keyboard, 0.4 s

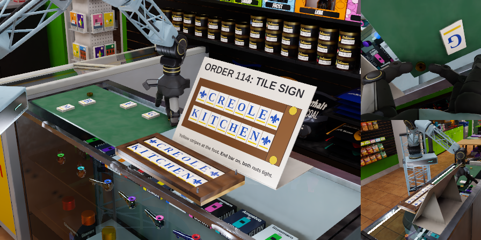R -28 662 1573, -1 100 2, -20 -3 98, 36, tips 0 -31 158, 30 125 157, 0 28 160, -30 124 157. Camera 678, 0 39 92, 100 -1 0

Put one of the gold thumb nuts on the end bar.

> f4 x3 thumb 0 2 -1 middle 0 -2 0
